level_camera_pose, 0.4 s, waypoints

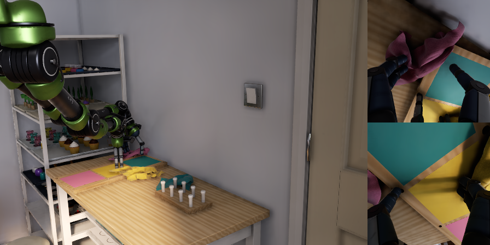R -337 571 1722, 0 100 0, 20 0 -98, 115, tips 0 -66 145, 12 68 145, -12 65 145. L -281 555 1871, 4 100 6, 86 0 -52, 85, tips 0 52 146, 12 -50 147, -12 -50 147. Base. Camera 1383, -1 21 98, 100 3 0
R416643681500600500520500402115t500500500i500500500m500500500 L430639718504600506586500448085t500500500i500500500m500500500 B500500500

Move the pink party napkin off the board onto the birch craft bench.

R416649679499600500520500402099t500503502i500494502m500497502 L430641718504600506586500448085
